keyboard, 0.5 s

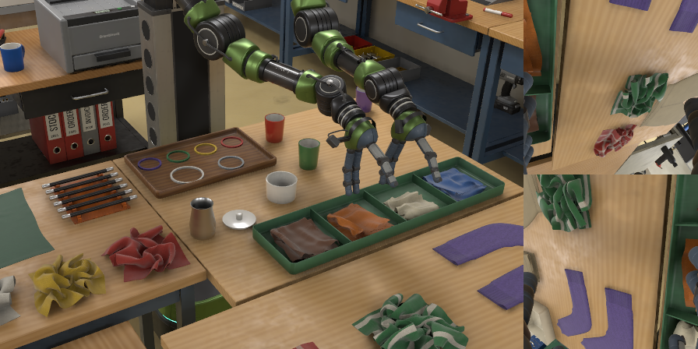R 259 815 1357, 23 82 -52, -47 56 68, 126, tips 0 -75 145, 12 74 146, -12 75 146. L 357 822 1405, 4 85 -52, 63 -43 -65, 126, tips 0 75 145, 12 -74 146, -12 -74 147. Base. Camera 1003, 1 50 86, 100 -1 0

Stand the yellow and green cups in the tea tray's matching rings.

R> a20 r3 w19 x17 thumb 0 12 0 index 0 -14 0 middle 0 -13 0 L> a11 r2 w24 x17 thumb 0 -13 0 index 0 13 0 middle 0 13 1
